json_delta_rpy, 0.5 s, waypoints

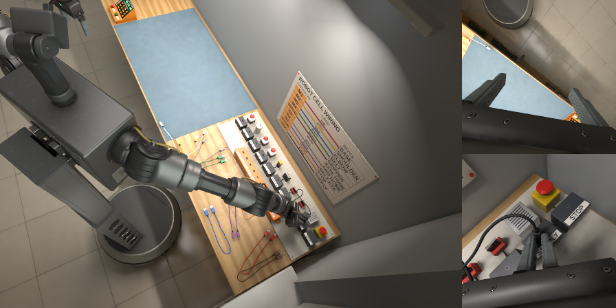R 431 -801 69, 31 -60 -74, -88 -47 0, 10. L 368 436 512, 0 0 -100, 0 100 0, 110. Base. Camera -103 -584 1360, 42 18 -89, 59 -80 11

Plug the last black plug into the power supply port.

{"right": {"position": {"x": -0.3, "y": 0.9, "z": -0.4}, "grip": 0.23}, "left": {"position": {"x": -0.1, "y": -0.4, "z": 0.1}}, "base": {"forward": 0.1, "left": 0.0, "turn_left": 0.0}}
